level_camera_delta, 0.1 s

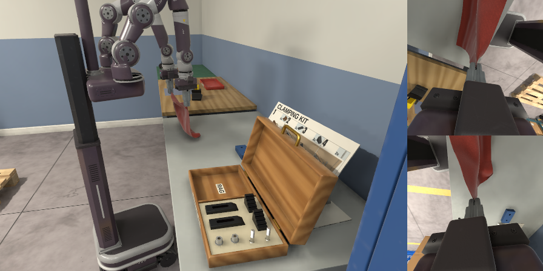R -87 368 1217, 0 100 0, 88 0 47, 1. L -194 367 1459, 1 100 0, -91 1 -41, 2. Base. Camera 572, -1 40 91, 100 1 0

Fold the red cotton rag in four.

R492457498500500501499 L488458493500496500498 B500500500
